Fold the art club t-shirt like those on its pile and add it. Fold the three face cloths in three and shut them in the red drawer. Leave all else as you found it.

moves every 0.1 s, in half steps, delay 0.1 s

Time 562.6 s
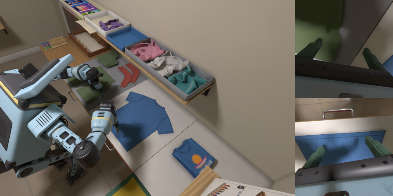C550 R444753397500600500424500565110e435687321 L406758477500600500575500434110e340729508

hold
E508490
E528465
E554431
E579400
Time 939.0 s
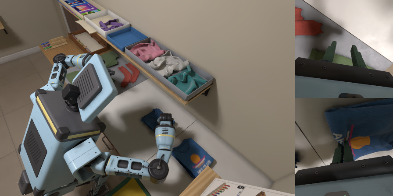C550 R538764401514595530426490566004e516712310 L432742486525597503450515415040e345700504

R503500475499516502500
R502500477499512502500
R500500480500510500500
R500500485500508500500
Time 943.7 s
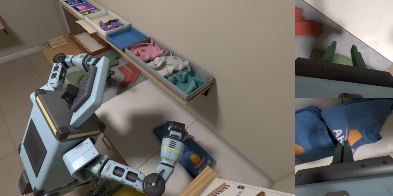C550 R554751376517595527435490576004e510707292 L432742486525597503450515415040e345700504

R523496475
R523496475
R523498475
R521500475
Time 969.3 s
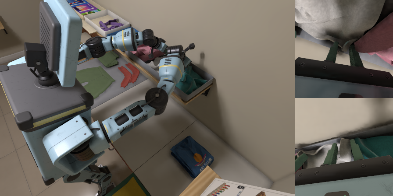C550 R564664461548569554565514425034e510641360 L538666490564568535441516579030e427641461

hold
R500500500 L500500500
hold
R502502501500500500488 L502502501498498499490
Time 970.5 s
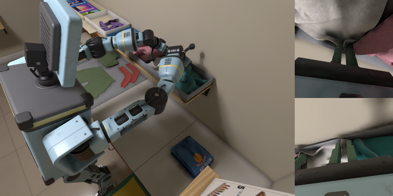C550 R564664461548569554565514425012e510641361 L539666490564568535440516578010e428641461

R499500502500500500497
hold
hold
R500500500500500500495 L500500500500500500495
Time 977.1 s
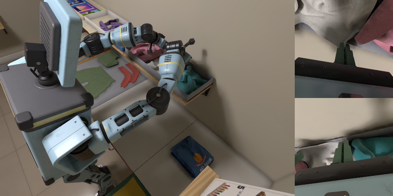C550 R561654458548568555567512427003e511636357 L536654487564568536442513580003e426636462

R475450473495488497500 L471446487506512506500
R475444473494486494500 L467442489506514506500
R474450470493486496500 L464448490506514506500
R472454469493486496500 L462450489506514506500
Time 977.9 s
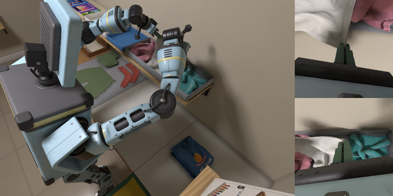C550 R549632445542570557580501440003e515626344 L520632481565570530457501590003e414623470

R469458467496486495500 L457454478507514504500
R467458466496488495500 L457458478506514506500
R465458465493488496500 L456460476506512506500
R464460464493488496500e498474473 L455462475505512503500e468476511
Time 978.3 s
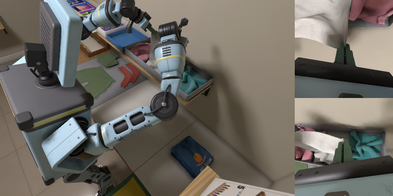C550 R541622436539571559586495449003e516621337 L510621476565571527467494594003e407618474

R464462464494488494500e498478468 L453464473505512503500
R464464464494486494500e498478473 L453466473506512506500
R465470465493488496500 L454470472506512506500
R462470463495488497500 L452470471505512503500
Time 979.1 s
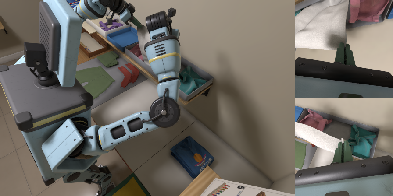C550 R526609421535572560592486464003e515614327 L491608464566572521484486598003e396611477

R484490481497494498500 L482490484503504502500
R492496490 L491496492
L497498498500502500500
R500500500
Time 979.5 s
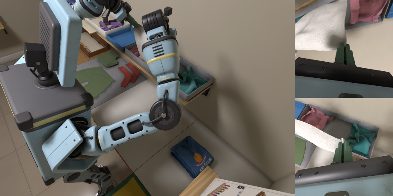C550 R523607418533573560593484467003e515613324 L487607461565573521487484598003e394610477

hold
hold
hold
hold
hold
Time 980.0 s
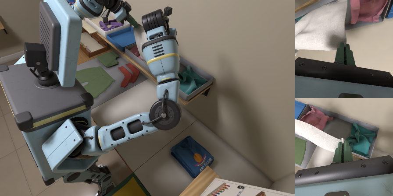C550 R523607418533573560593484467003e515613324 L488607461566573520487484598003e394610478

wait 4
B494505500
B483513499
B473519498
B470522497
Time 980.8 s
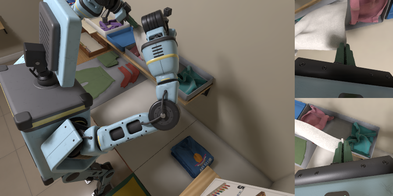C550 R522608418533573560593485467003e512613324 L486607461565573520487484598003e390610477

B475518498
B486510499
hold
R521508501
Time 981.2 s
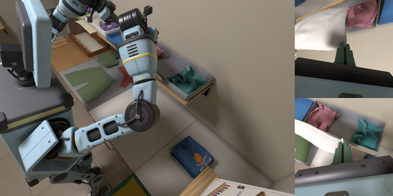C550 R504606416534572560593483467003e498613322 L469606459566572520488484598003e378610477

hold
hold
hold
hold
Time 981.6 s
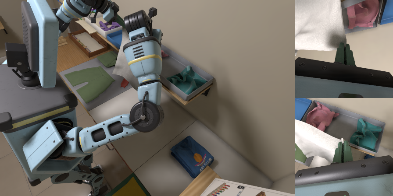C550 R508607416534573560593484467003e499613322 L473607460566573520488484598003e379610477

hold
hold
hold
hold
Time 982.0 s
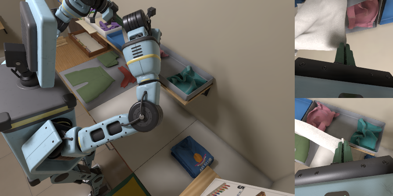C550 R508608416534573560593484467003e499613322 L473607460566573520488484598003e378610477

R491498495499498502500 L491500495499502502500
R487500487496496502500 L486502489498502503500
R481500481495494504500 L480502483497504505500
R474500477494492506500 L473500479496506507500
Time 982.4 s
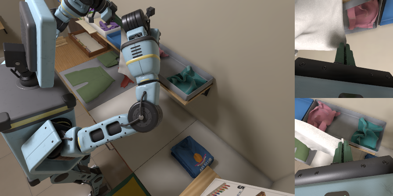C550 R506607415532574559594485469003e499613321 L470607458565574518489485598003e378610477

R472502476493492508500 L471498478495506509500
R476502478493492508500 L473500479493504508500
R479504480494494506500 L476504481494504506500
R481508481494496506500 L477508484496504507500
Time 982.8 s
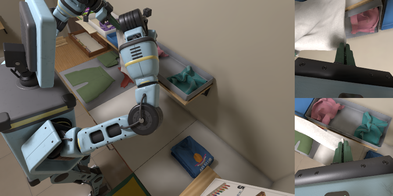C550 R500607410525578558596488474003e499613320 L465607454562577513493488599003e376610477

R480512483496496507500 L478512482496504507500
R480516483496496507500 L480518483495504504500
R480524483495496504500 L482524484495504504500
R483528485495496504500 L483528485495504504500
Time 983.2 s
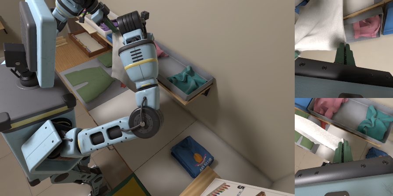C550 R496610406519581556597492477003e500615317 L460610450559580508497492600003e374612479

R485532486496496507500 L483532485494504506500
R485534486496496507500e506514483 L485534486494504506500e488512512
R488530488 L489530491
R492522493498498503500 L490522494498502503500
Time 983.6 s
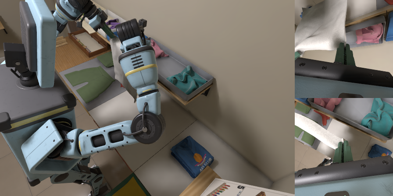C550 R493617404515583554598495480003e501618315 L457616447557582504500495600003e373614481

R495512497 L495512497
L500504500
R501502498
hold
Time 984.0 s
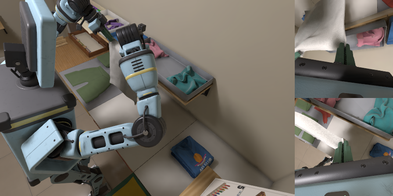C550 R491620403514583554598497481003e502619313 L456619446555583503500496600003e372615482

R500500500
hold
hold
hold
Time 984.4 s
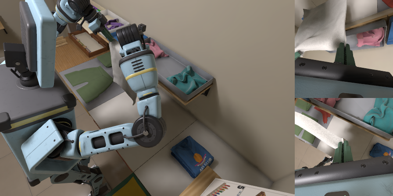C550 R491620403514583553598497481003e502619313 L456619446555583503500496600003e372615482

hold
hold
hold
hold
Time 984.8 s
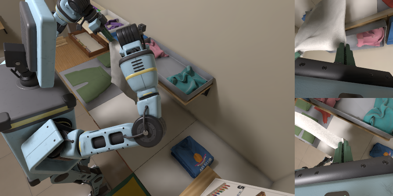C550 R491620403514583553598497481003e502619313 L456619446555583503500496600003e372615482

hold
hold
hold
hold
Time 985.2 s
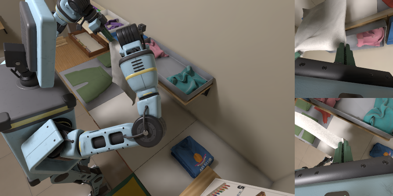C550 R491620403514583553598497481003e502619313 L456619446555583503500496600003e372615482

hold
hold
hold
hold
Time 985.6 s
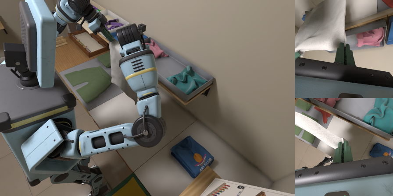C550 R491620403514583553598497481003e502619313 L456619446555583503500496600003e372615482

hold
hold
hold
hold
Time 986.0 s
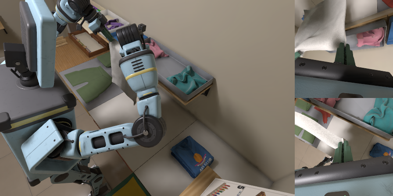C550 R491620403514583553598497481003e502619313 L456619446555583503500496600003e372615482

hold
R503514502 L502514504
R505528503 L504530505
R508538507 L507538504
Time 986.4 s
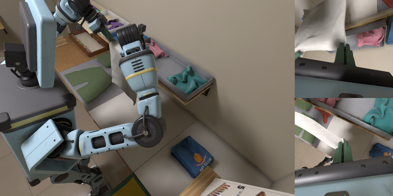C550 R492621403514583554598496481003e502620313 L456620446555583503500496600003e372616483

R506536509 L507536504
R505534508 L507536504
R504530505 L506532506
R502520504 L502520504
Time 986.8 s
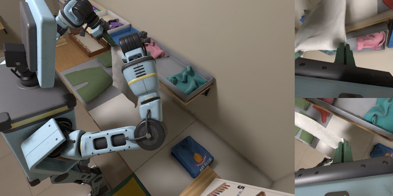C550 R493629404514583553598497481003e504624313 L457628447555583503500496600003e372621485

hold
L500500500
hold
hold
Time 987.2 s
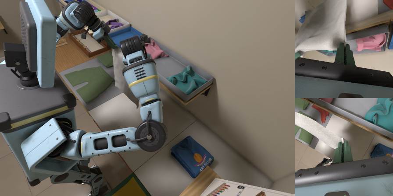C550 R493631405514583554598496481003e504626312 L458631448555583503500496600003e372622485

R502508501 L502508501499500502500
R505520503499498502500e512530512 L503522502e515530509
R505532503e521552524 L505534503499500502500e528552515
R505542503498500503500e526564530 L504544505e534566518
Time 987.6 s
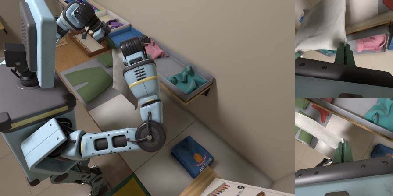C550 R494633405513583554598497481003e505628313 L458633448555583503500497600003e373624486

R502538501e524562526 L502538501500500500500e530562516
R498548499e522570525 L498548499e530568516
R497546498e519564523 L499546497e525564513
R498542499e516558519 L498542499e522558511
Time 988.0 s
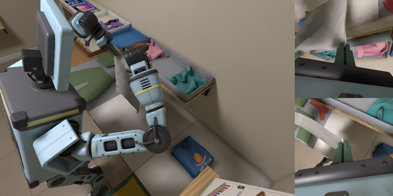C550 R494644406512584553598498481003e511643319 L459644449554584502500498600003e380639490

R500540500e514554520 L498540499e521554508
R498540499e512556519 L498540499e521554508
R498538499e510550518 L498538499e517552506
R498536499e510548515 L498536499e516550505
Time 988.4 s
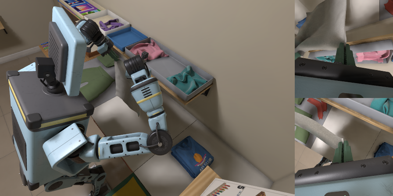C550 R494653406512584553598498481003e514656323 L459653448554584502500497600003e385652492

R498540499e509552517 L498540499e516552505
R498540499e508552514 L501540498e514550504
R500542500e506550513 L500542500e512550503
R500542500501500498500e507550511 L498542499e511550504
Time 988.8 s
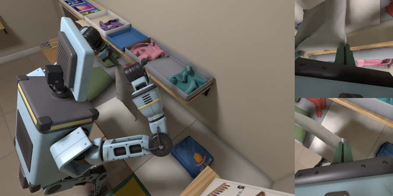C550 R494662405512584553598498481003e516667326 L459662448554584502500497600003e388663493

R498540499e505546510 L498538499e510546503
R498538499e505544510 L500538500501500498500e510546503
R500540500e505546510 L500540500e508546502
R500538500e505546510 L500538500e508544502
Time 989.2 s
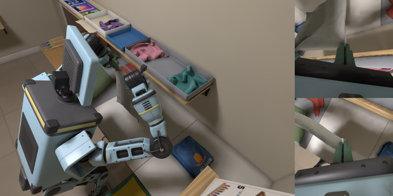C550 R494671405513584553598497481003e517677328 L458671448555584502500497600003e390673494

R500542500e505548510 L498542499e511548502
R500544500e505550510 L498546499e512552503
R500540500e505544508 L500540500e508544502
R498542499e506546509 L500542500e510544503
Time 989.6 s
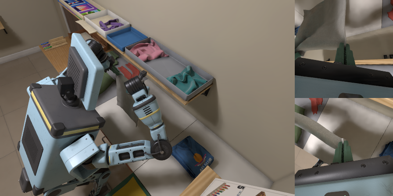C550 R494680405513584553598497481003e518688331 L458680448555584503500497600003e393684494

R499542497e506548509 L500542500e511546504
R501538498e506546513 L500538500e512546503
R500528500e505538515 L498528499e513538501
R498520499501500498500e504530512 L498520499e510528499
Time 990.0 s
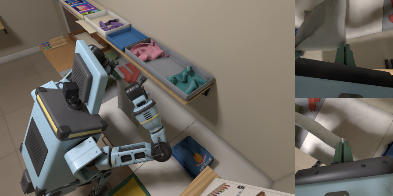C550 R494688405513584553598497481003e519698333 L458689448555583503500497600003e395693495

Re501514510 Le505516499
L498502499501500498500
hold
hold
